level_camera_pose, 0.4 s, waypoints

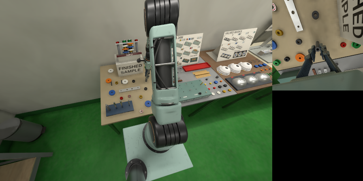R 100 624 585, 0 100 -1, -23 1 97, 19. Base. Camera 704, 0 83 56, 100 0 0
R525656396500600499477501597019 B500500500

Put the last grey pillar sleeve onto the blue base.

R523644392500600499477501597009
